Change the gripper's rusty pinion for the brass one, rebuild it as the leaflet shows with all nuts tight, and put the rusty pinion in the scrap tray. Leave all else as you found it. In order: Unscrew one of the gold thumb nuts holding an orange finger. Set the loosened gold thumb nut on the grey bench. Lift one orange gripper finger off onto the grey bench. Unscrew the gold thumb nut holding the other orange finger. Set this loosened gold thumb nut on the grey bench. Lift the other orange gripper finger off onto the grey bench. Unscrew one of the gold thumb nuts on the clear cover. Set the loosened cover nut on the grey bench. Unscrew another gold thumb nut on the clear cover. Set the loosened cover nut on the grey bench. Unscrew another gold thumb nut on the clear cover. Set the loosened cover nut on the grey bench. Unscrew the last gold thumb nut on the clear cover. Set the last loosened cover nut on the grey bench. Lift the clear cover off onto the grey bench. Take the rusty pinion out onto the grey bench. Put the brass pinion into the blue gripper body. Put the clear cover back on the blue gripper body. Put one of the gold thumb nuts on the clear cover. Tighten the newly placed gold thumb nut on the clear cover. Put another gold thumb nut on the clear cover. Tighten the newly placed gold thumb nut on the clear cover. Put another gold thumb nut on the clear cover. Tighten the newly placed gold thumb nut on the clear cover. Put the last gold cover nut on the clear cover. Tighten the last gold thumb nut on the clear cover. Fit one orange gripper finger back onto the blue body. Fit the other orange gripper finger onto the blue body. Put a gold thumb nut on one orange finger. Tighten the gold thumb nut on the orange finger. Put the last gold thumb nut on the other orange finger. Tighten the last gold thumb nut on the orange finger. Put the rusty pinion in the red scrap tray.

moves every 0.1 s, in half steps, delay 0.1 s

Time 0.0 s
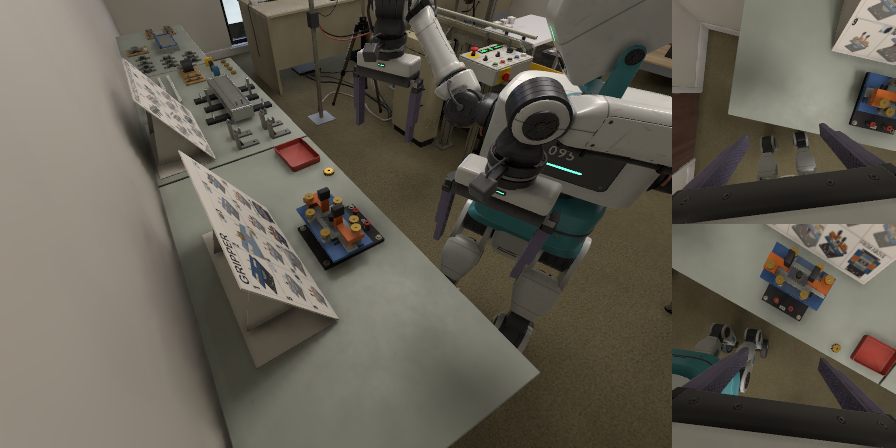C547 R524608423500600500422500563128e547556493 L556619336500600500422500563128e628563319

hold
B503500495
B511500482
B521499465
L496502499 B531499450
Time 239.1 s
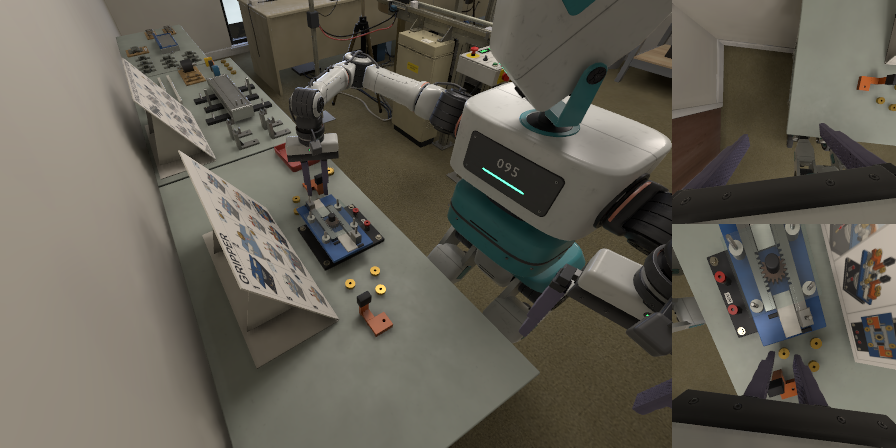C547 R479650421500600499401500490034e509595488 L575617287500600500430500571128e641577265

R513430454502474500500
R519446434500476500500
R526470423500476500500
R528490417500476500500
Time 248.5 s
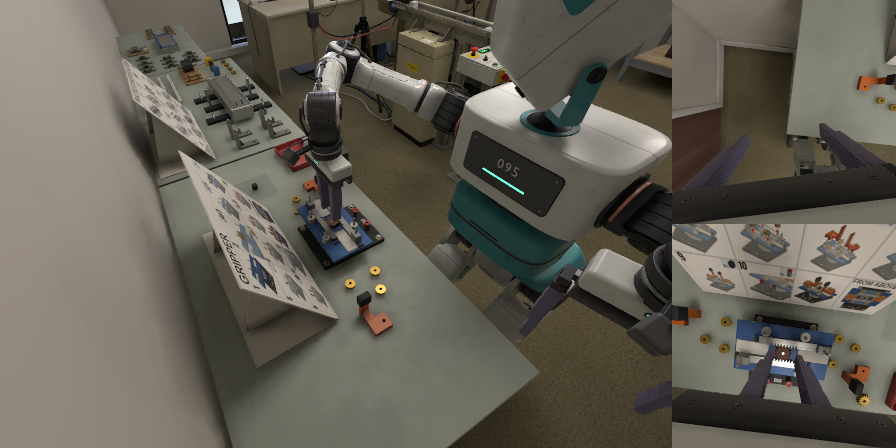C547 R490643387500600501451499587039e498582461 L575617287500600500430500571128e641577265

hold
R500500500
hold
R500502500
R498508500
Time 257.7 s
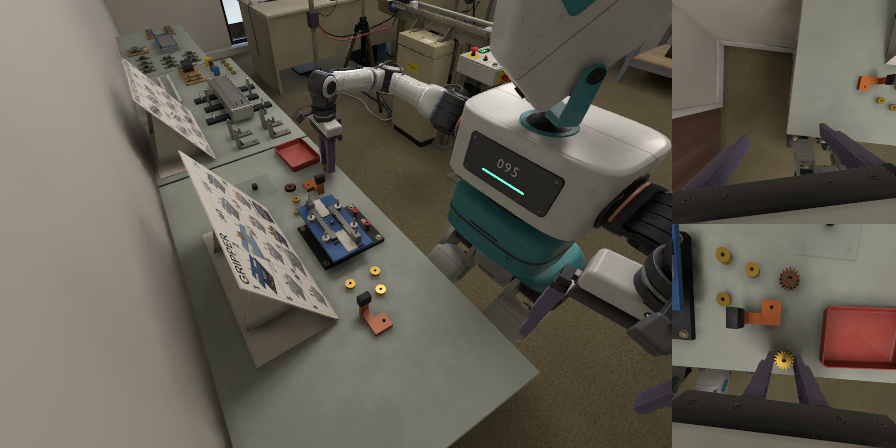C547 R486657456499600499456500590035e535612509 L575617287500600500430500571128e641577265

R503432440502498498500
R504432430500496498500
R504446420
R504464410
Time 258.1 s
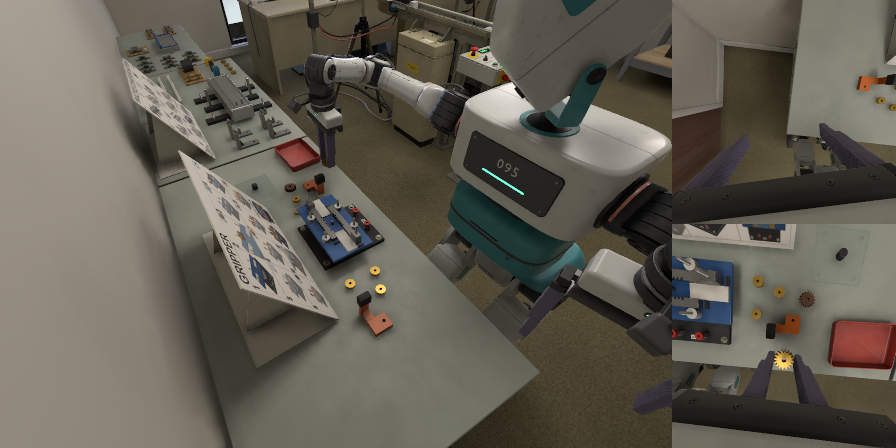C547 R487643441500600500454500589035e522602502 L575617287500600500430500571128e641577265

R506474404500498500500e445450449
R506478402e449446443
R504476402498498500500e451448435
R504476402498496500500e456452431
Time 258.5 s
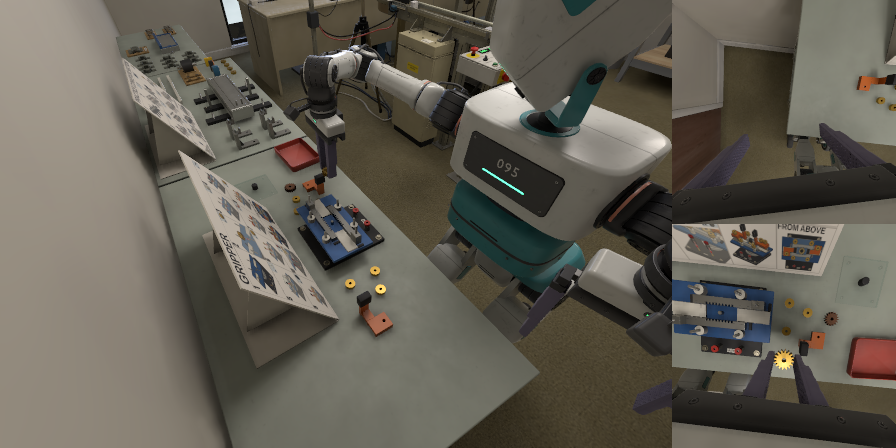C547 R488638420500600501453499588035e510591488 L575617287500600500430500571128e641577265

R506478404
R506482404
R506500404498498500500
R506518408
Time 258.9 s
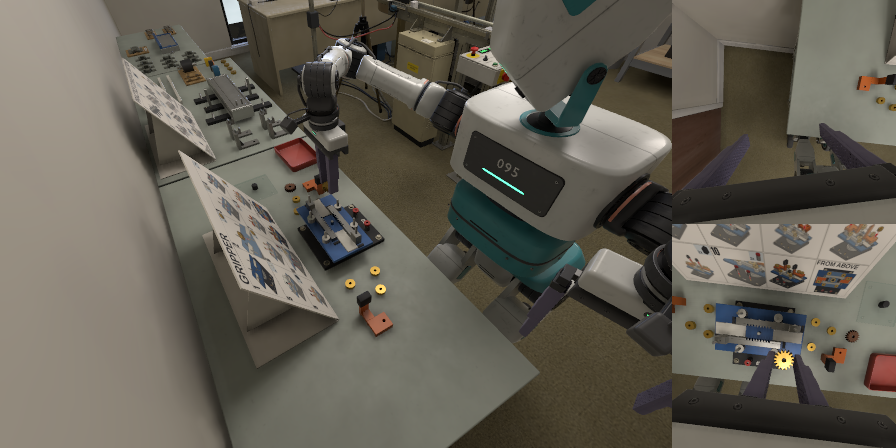C547 R489635399500600501452499587035e502582471 L575617287500600500430500571128e641577265

R504528428498498502500
R501528450498498502500e489494462
R501526476
R500522492
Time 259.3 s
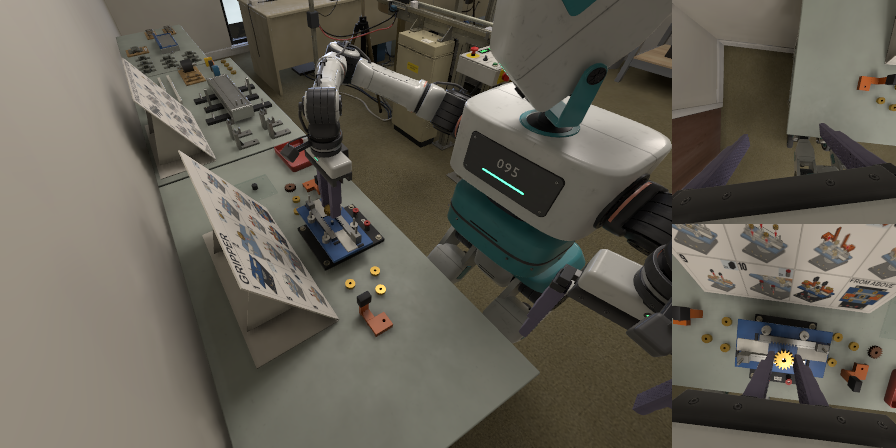C547 R490641387500600500451500587035e499581461 L575617287500600500430500571128e641577265

R500522500
R500522502
hold
hold
